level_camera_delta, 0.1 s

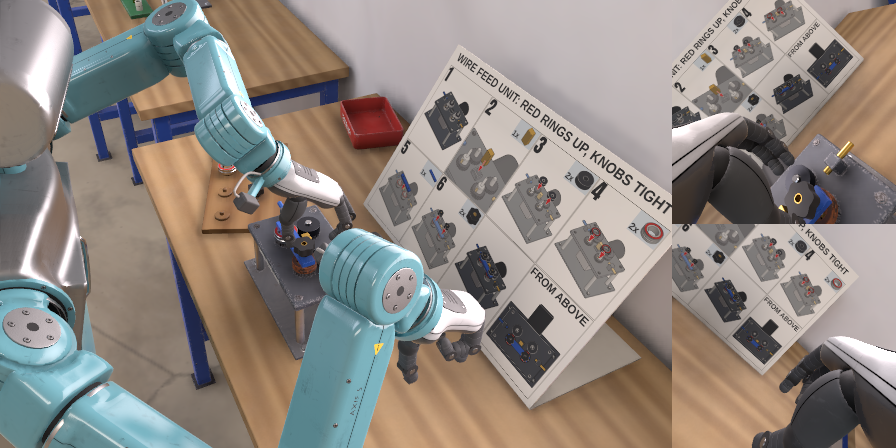R 124 582 443, 0 100 0, 90 0 43, 33, tips 15 14 125, 15 79 126, 6 44 74. L -18 623 690, 0 100 0, -96 0 -29, 48, tips 5 -13 124, 24 -76 125, 6 -76 125. Base. Camera 773, 1 65 76, 100 -2 0

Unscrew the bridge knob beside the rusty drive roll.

R500500499500500500499t499500500i500499500m500499500 L500500496500500500503t513503500i500500500m500500500 B500500500
